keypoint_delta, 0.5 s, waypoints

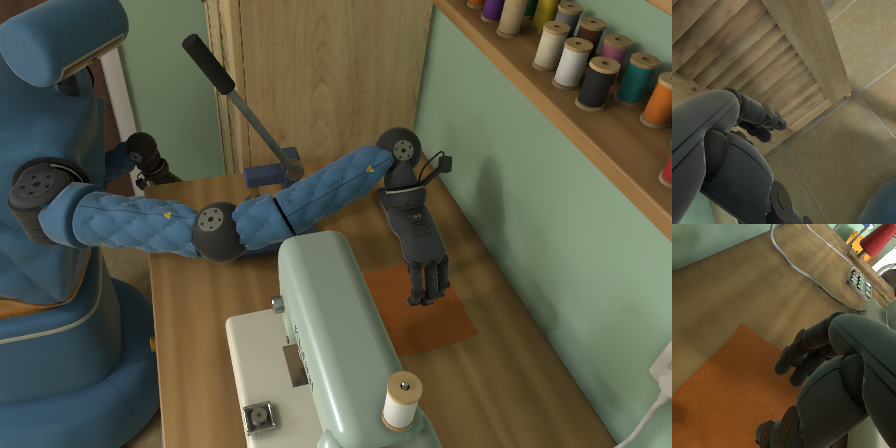R 170 709 628, 0 100 -1, 34 -1 -94, 46, tips 17 16 124, 26 78 125, 6 78 125, -15 79 121. L -390 1029 1105, -33 94 -9, -90 -34 -26, 96, tips 17 13 122, 29 -106 123, 6 -107 125, -18 -107 121. Camera 1524, 3 68 73, 100 -4 0

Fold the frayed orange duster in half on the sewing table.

R501504500501500504499500494t500500500i500500500m500500500r500500500 L500500500
